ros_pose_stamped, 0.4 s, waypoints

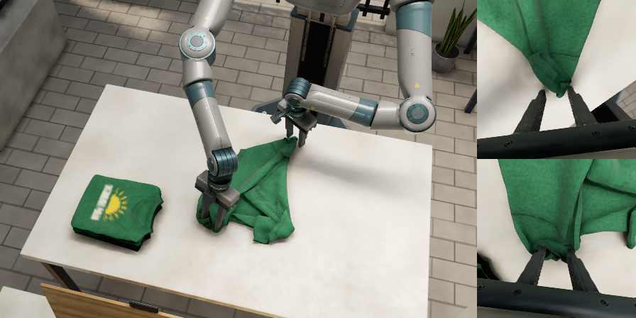R 804 -76 24, 24 -7 -97, 29 96 0, 44. L 413 68 25, -9 5 -99, -43 -90 0, 45. Base. Camera 1409 251 1405, -51 -20 -84, -37 93 0
right_pose: {position: {x: 0.8044, y: -0.0756, z: 0.0243}, orientation: {x: 0.147, y: 0.981, z: -0.017, w: 0.124}}
right_gripper: {position: 0.0436}
left_pose: {position: {x: 0.4131, y: 0.0679, z: 0.0245}, orientation: {x: -0.974, y: 0.222, z: 0.049, w: 0.012}}
left_gripper: {position: 0.0450}
base: {forward: 0.0000, left: 0.0000, turn_left: 0.000}

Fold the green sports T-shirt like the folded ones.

right_pose: {position: {x: 0.8052, y: -0.0747, z: 0.0319}, orientation: {x: 0.147, y: 0.981, z: -0.017, w: 0.124}}
right_gripper: {position: 0.0601}
left_pose: {position: {x: 0.4146, y: 0.0677, z: 0.0312}, orientation: {x: -0.974, y: 0.222, z: 0.049, w: 0.013}}
